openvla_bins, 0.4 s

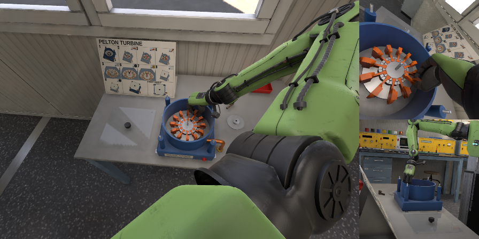R 76 -38 723, 6 45 89, -87 -41 27, 7, tips 16 36 124, 24 60 125, 6 58 125, -10 44 55. Base. Head -37 57. Camera 711, 0 -54 -84

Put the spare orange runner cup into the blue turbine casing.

128 129 130 128 128 128 0 128 128 128 128 128 128 128 128 128 128 128 128 128 128 128 128 128
